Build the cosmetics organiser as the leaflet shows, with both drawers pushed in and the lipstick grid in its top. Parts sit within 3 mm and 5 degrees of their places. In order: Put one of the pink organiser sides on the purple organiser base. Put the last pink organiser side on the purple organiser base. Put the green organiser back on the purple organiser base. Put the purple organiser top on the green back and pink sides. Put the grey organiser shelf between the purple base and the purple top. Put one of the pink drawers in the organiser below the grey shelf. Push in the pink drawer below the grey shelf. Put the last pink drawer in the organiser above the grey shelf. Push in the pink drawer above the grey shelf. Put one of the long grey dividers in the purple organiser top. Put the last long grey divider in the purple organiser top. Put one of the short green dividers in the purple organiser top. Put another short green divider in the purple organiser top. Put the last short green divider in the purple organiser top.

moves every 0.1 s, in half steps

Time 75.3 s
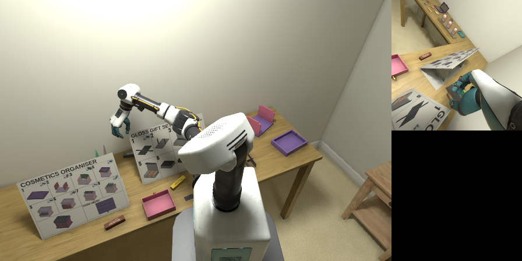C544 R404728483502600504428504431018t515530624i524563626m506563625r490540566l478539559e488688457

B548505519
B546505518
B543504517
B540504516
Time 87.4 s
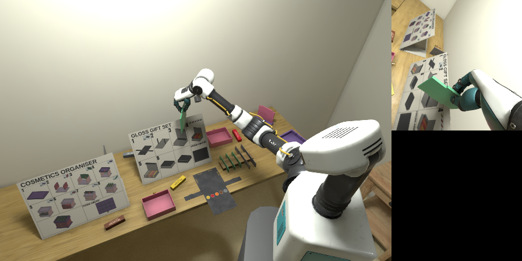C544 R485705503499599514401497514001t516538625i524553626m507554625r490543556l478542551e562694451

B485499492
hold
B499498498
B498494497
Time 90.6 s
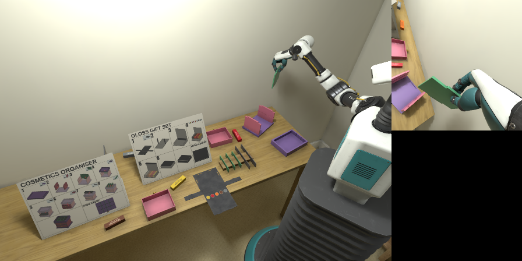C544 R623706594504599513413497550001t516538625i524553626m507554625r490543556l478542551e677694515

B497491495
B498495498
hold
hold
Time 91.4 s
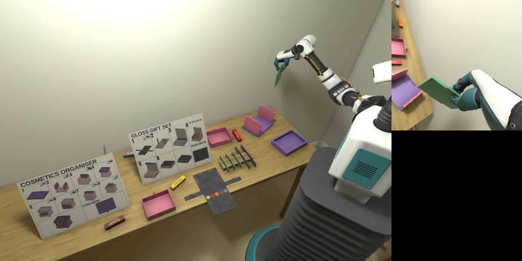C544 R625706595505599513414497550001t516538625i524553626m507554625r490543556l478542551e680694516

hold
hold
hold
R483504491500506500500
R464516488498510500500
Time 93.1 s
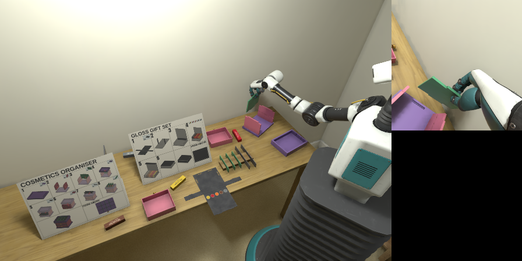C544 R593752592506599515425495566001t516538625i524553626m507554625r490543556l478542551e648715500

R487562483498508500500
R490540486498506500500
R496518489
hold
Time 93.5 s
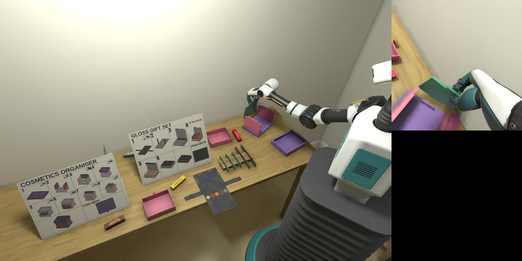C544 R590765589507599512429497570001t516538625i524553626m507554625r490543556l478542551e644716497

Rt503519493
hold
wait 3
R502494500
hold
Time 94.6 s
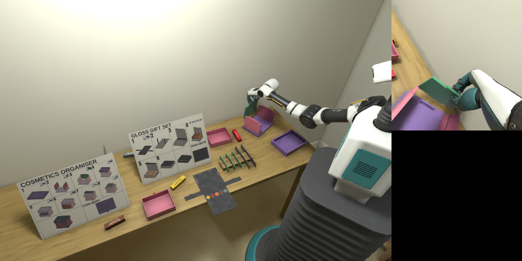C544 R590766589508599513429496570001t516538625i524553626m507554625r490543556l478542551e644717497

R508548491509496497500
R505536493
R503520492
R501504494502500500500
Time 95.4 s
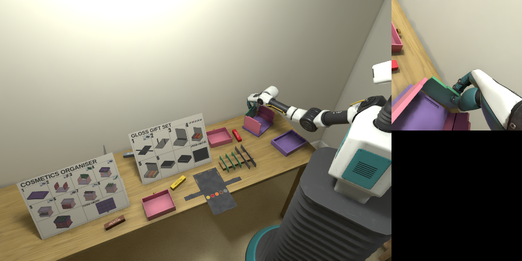C544 R591775588508598518427494568001t516538625i524553626m507554625r490543556l478542551e645719495

R503492494
R506492491
R508494489
R504494489
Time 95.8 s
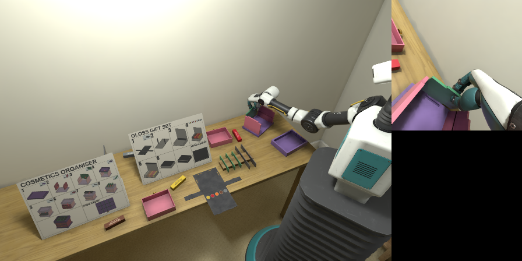C544 R592775587508598518427494568001t516538625i524553626m507554625r490543556l478542551e647721494

R500494488
R498494489498502500500
R502496490
R503494492500504500500
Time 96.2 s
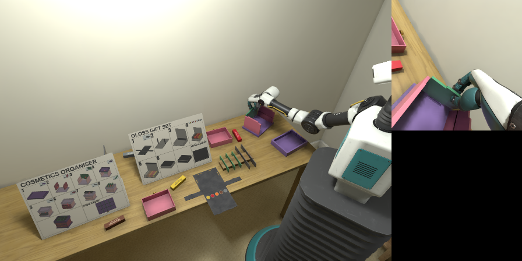C544 R592774586509598517428495569001t516538625i524553626m507554625r490543556l478542551e647722493

R508496491502506500500
R505496493500506500500
R505496495500504500500
R502496498500504500500
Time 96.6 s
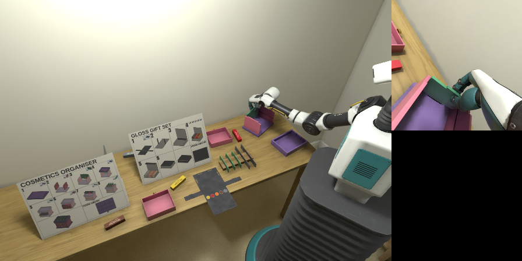C544 R593774585509598517431494572001t516538625i524553626m507554625r490543556l478542551e648723492

R502496498
hold
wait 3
R501496496
R501498496500498498500
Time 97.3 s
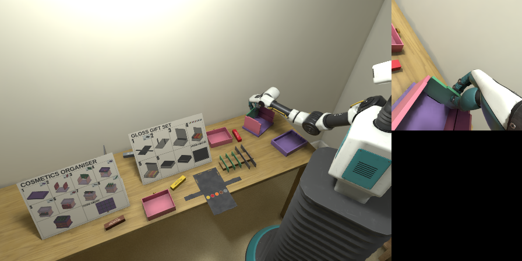C544 R593775585510598517431494573001t516538625i524553626m507554625r490543556l478542551e648723492

R501500496
hold
R503498496
R503500496
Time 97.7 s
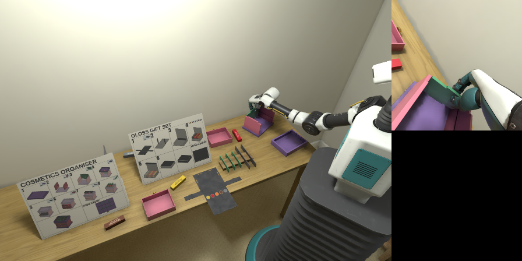C544 R594775585510598517431495572001t516538625i524553626m507554625r490543556l478542551e648723492

R501502496
R498502498
R498502498
R500502498
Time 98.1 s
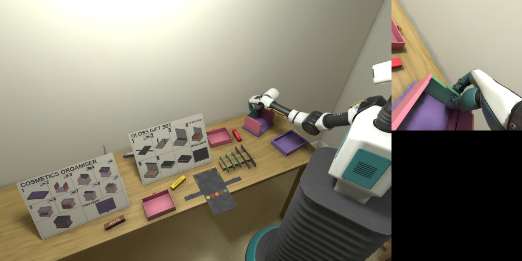C544 R594777585510598517431495572001t516538625i524553626m507554625r490543556l478542551e647723492

R503500496
hold
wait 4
R501498496t502510497i499495499m499497499
Rt501500500i500499500m500499500
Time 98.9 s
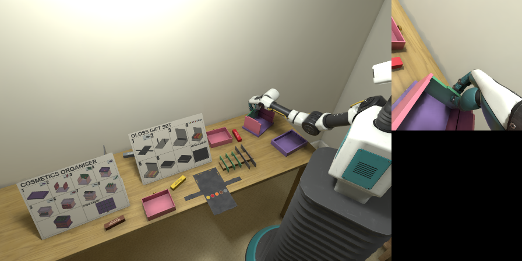C544 R594777585510598517431495572001t516538625i525554626m507555625r490543556l478542551e647723492

R503498496t500498500i500502500m500502500
R503494496t500496500i500504500m500504500
R503476496t500491499i500513500m500511499r500499502l500499501
R505454497t500479499i500520499m500521499r500496503l500500503
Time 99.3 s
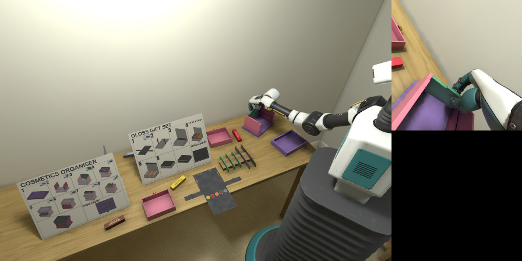C544 R594776585510598517431495572012t516533625i525559626m507560625r490543556l478542551e648723492

R517442485500502502500t499471499i500524499m500525500r500499505l500499504
R533444465497504504500t499466500i499534499m500534500r500499503
R555458443495508505500t500475499i499531498m500530500r500501505l501498505
R568472425495508505500t500483498i499520498l501498503
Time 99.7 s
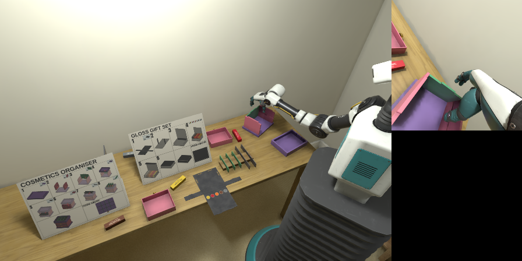C544 R600766579509598515433494574088t515496625i524598625m507598626r490541562l478540556e660728490

R576488416493510505500m499508500r500501503l501499503
R575500418493510505500r500500502
R575512420493510505500l500500501
R575518420493508505500r500499501
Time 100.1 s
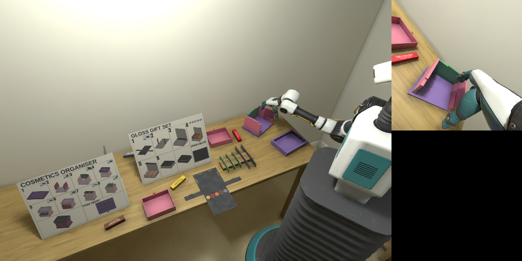C544 R614765564506599512438495578096t515488623i524606624m506606626r490541565l479539559e686731483

R575522420491508505500r500499501
R575528420491508505500
R568532425491508505500
R563536430491508505500
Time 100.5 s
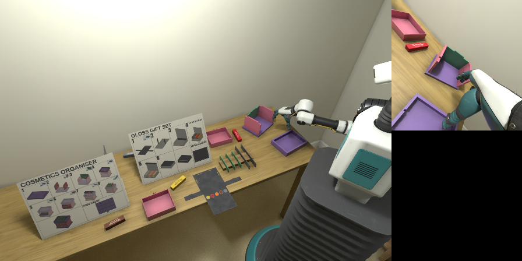C544 R631772546503600506443497582096t515488623i524606624m506606626r490540566l479539559e710724478

R558540435493508503500
R555540441493506503500
R543532453493504503500
R530520467
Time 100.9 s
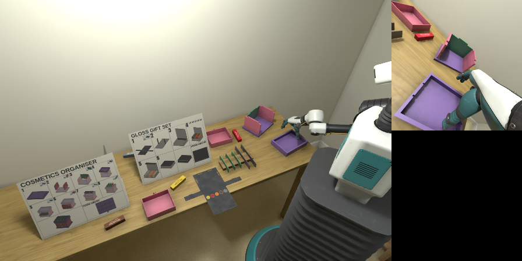C544 R642780534500600501447499585096t515488623i524606624m506606626r490540566l479539559e724716473

R513510482498502502500
hold
hold
hold
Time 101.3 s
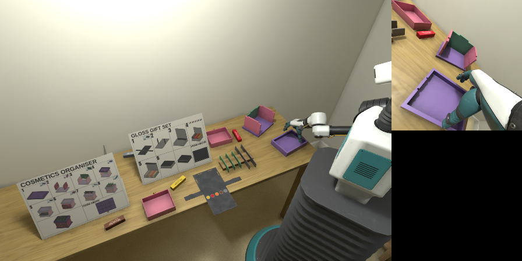C544 R644781531499600500448499585096t515488623i524606624m506606626r490540566l479539559e726715471

hold
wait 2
R496500501
hold
hold
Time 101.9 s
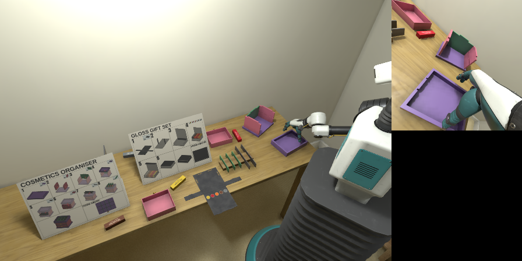C544 R644782532499600500448499585096t515488623i524606624m506606626r490540566l479539559e725715471

R496498499
hold
hold
Ri500501500
Rt500495498i500507497m500503498r500500503l500500501
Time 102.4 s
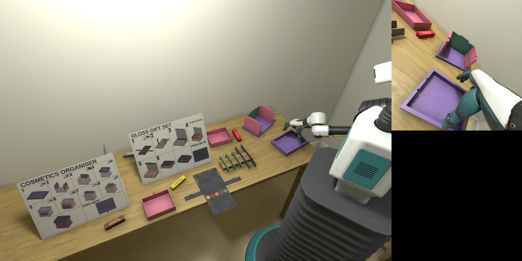C544 R644782532499600500448500585096t515487623i524607624m506607626r490540566l479539559e725715471

Rt499487494i499515492m499511494r499505523l501498509
Rt499481488i498517489m499517489r496535546l498514537
Rt500482487i498518487m498516488r496577538l493554542
Rt501488490i499513489m499510491r495577515l489584513
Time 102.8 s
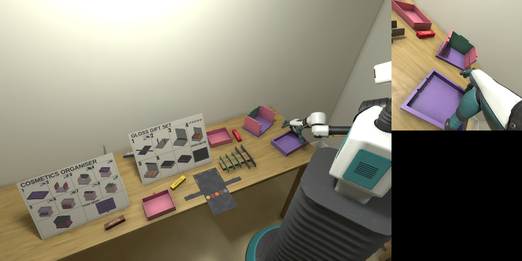C544 R644782532499600500448500585096t514469612i522623615m505623615r486576614l476555599e725715471

Rt500495495i499508492m499508493r502550494l491566490
Ri500503496r502521491l498532479
Rt499500499r502510494l501509490
R498504500t498500499l501505494
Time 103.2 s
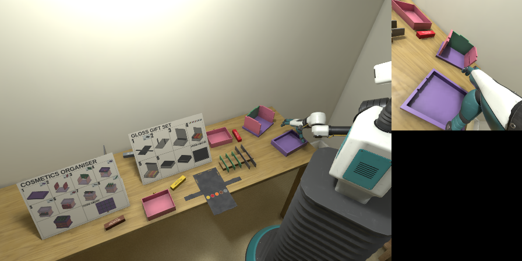C544 R644782532499600500448500585096t514464607i521630608m504630608r487629606l469623586e725715471

R494522499t501500499i500500499
R492540497500500498500
R490552496
R494554497
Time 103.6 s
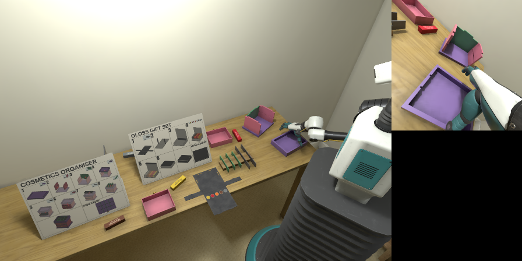C544 R643791531500600500448500585096t515464606i521630607m504630608r487631605l469625583e720723465

R496546497
R498532498
R498514500502500500500
R498502500
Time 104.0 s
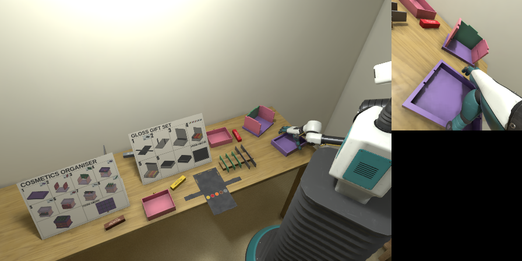C544 R643796531500600501448499585096t515464606i521630607m504630608r487631605l469625583e716728460

hold
hold
Rt500504505i500495505m500495505r500494505l502496505
hold
Ri500495505m500495505r500495504l501496505
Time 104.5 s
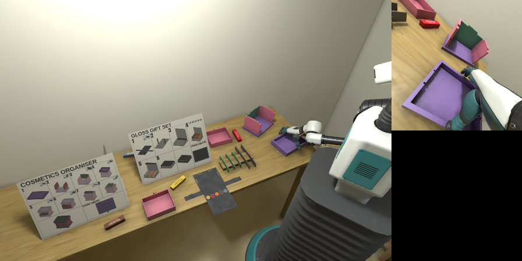C544 R643796531500600501448499585096t515467610i521626611m504627612r487626608l470622587e716728460

Rt500501501i500494505m500494505r500495504l501495505
Rt500498497i500493505m500494504r500495504l501495505
Rt500498497i500492505m500493504r500495504l501496504
Ri500497502m500494504r500495504l501496503
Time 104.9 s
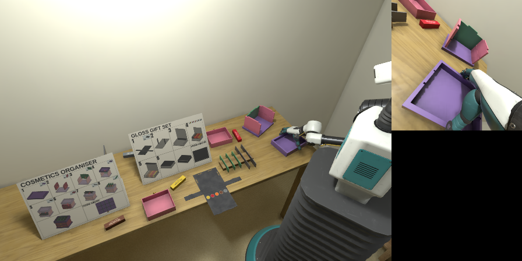C544 R643796531500600501448499585096t515465608i521619616m504619618r487620614l472616593e716728460

Ri500499500m500495503r500495504l500496504
Rm500495503r500494504l500496504
Rt500508505i500493503m500497500r500494503l500495504
Rt500520512i499485506m500493501r500495502
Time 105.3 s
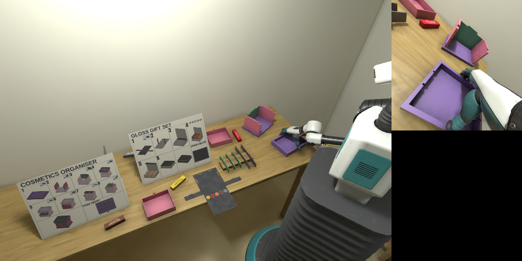C544 R643796531500600501448499585096t515467609i521616617m504615620r487615617l472609599e716728460

Rt501532515i499478507m500489501r500493502
Rt501531513m500488502r501492503
Rt500533512i500475508m500484504r501491503l499500500
Rm500482504r501489503
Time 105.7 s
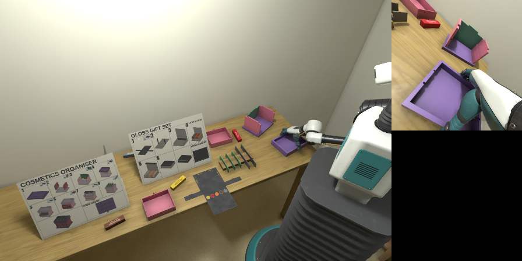C544 R643796531501600500447501585096t517473616i521617617m504616620r487616617l472606601e716728461

R496498501t498530509i500473508r501489504
R496488501t497530509
R496468499t496529509
R494448499
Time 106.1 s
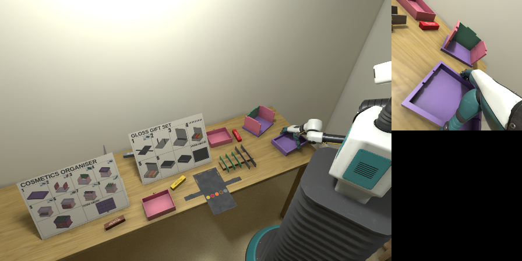C544 R643793531500600500448500585096t518473616i521616618m504615620r487615617l472605602e717726462

R494442497t493527508m501482503r501489504
R496448497
R496470497t493526508i500473507r501488504
hold
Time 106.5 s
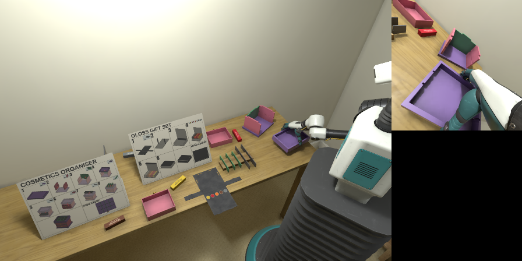C544 R643785531500600501448499585096t517473616i521616618m504615620r487615618l472605602e722721466

R496496499t492525507m501482503r501487504
hold
R496494501t492524507m501482503
R488482508500496500500
R476464518500492500500
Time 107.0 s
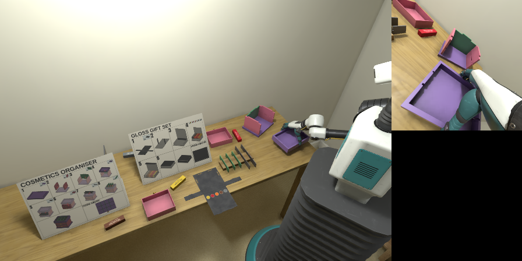C544 R642784531500600501447499585096t516473616i521615618m504615621r488615618l472605602e722721467

R460442534500488498500
R448428544500486498500i500473507m501481503r501486504
R438420552500484498500
R435420556500482498500
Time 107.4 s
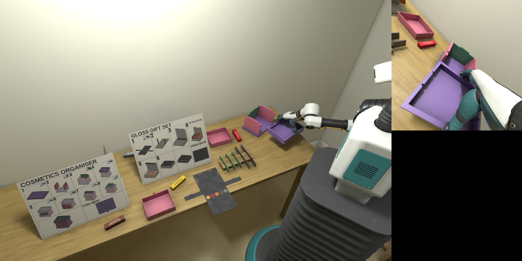C544 R634774539501600501440500580096t516473616i522615618m505614621r488614618l472605602e717718480

R434434564500484498500t503535508i499478506m499485504r500496501l500499501
R432452573500488498500t506538503i499480502m499485502r499493501l500490505
R508506487500502500500t505537500l500488506
Rt502525498i499487499m500490499l500490505
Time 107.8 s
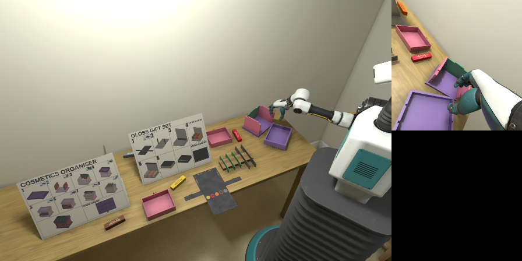C544 R623763550502600501434500575039t515526626i521575627m504586625r488598622l472597606e706720487

Rt503528487i500477492m500477496r500495500l501484503
Rt504529483i500468489m500468495r500496500l501475502
Rt503521486m500473495r500496500l500470500
Rt498483508i499504504m500503503r500497499l499496500
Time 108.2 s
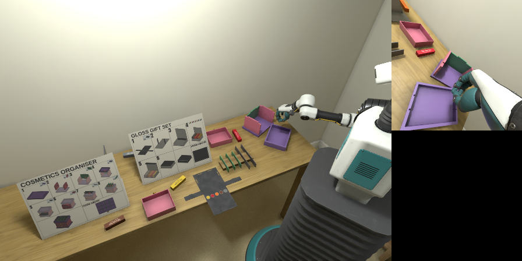C544 R628765545501600501435500576000t517550616i524555622m504555621r488592622l472569610e712718485

Ri497503503m500503504r500497499l500499499
R498498498t499486507i498501502r500496500l501493499
Rt499499502i499496501r500495500l501494499
Rt500505500i500495500m500496500r500495500l501495500
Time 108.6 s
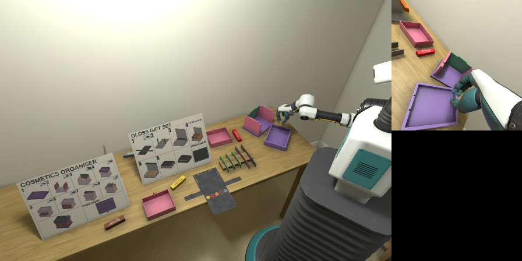C544 R627765545501600501435500576008t515534625i521557626m504558625r488587622l472562609e712718485

Rt500506500i500494500m500496501r500495500l500495500
R498502498500496500500t500490500i500510500m500509501r500483500l500507500
R500512498500490500500t500476500i500524500m500518500r500495500l500515501
R502526498500480500500t500466500i500532500m500531500r500512500l499528500
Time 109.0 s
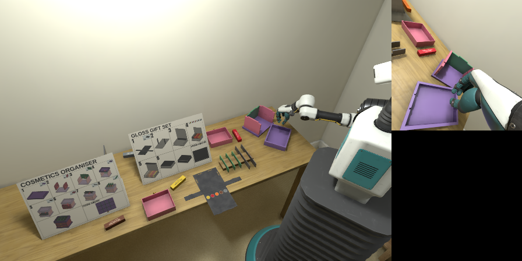C544 R628766545501600501433500574021t515528625i521564626m504565626r488574622l472569610e713717485

R503538496498470502500t500464499i500537499m500533500r500524501l500532495
R505546495498464502500t500466495i500538493m500536496r500529496l498530489
R507548495500464502500t500470491i500538484m500539486r500532489l498529482
R507542495500468502500t499472484i500529482m500532483r500528485l499524481
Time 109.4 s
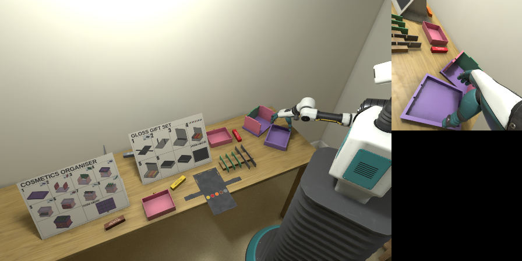C544 R629775545501600500419500559096t515489623i521607623m504605624r488604620l471603603e714717485

R503530496500474500500t497480486
R500518498500484500500t499489490r500510493
R498508498500492500500t501496495r500506496l499504495
hold
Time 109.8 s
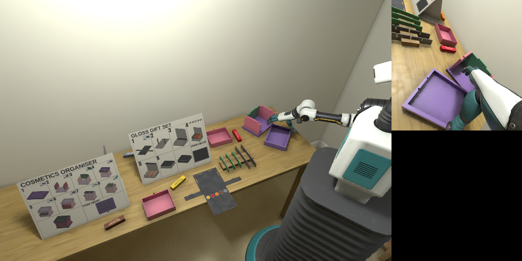C544 R630781544500600500411500545096t514464607i521629607m504630609r488630606l470622587e713717485

R498496498
Rl499502497
hold
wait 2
R496518499
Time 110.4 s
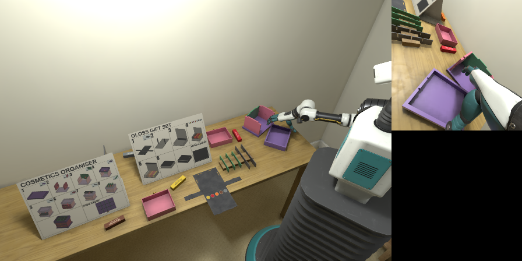C544 R629781544500600500410500544096t515463606i521630607m504631609r488631605l470623586e713717485

R492540499
R490556496
R492560497
R496552497500500500500
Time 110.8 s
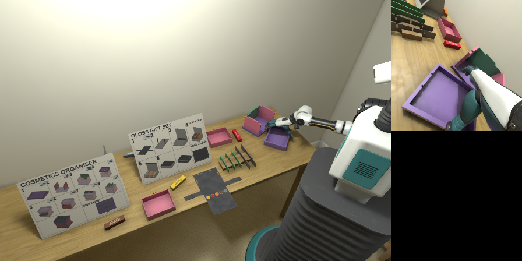C544 R628793544500600500410500545096t515463606i521630607m504631609r488631605l470623586e706726479

R498538500
R500520500
hold
R500498498
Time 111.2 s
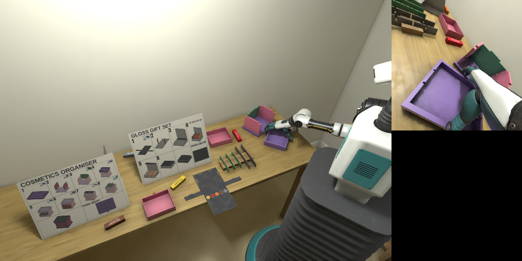C544 R628797544500600500410500544096t515463606i521630607m504631609r488631605l470623586e703728478

hold
hold
hold
Rt500504504i500495504m500494504r500494505l502494506
Rt500505505m500494505
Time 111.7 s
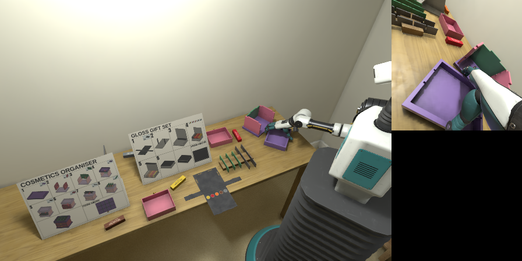C544 R628797544500600500410500545096t515465608i521627609m504627611r488628607l471618591e703728477

Ri500496504m500494504r500494505l501494506
Rt500499498i500496503m500495504r500495504l500495504
Ri500496504m500495504r500495504l500495504
Ri500495504m500496504r500494504l500494505
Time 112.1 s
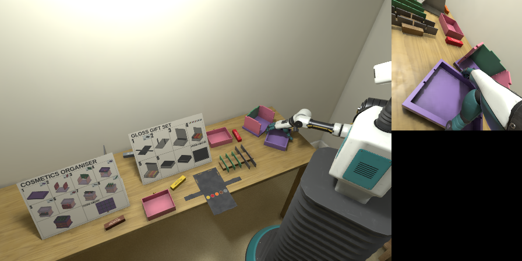C544 R628797544500600500410500545096t515465607i521623613m504622616r488622612l473610599e703728477

Rt500499499i500495503m500495503r500494504l499492505
Ri500498501m500495503r500495504
Rm500495504r500501500l500496502
Ri500501500m500496503l500499501
Rt500509507i500494503m500497500r500496501l500508495
